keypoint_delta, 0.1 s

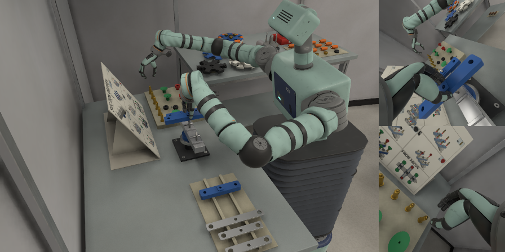R -223 646 1343, 0 100 0, -95 0 -30, 30, tips 13 18 104, 18 60 105, 4 61 105. L -19 603 916, 0 100 0, 30 0 -96, 24, tips 12 -20 104, 17 -57 105, 3 -57 105. Base. Camera 750, -2 58 81, 100 3 0

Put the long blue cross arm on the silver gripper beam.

R500500500496500498504500501t500500500i500500500m500500500 L501503500494500516502500487t502474490i500518494m500511496 B500500500
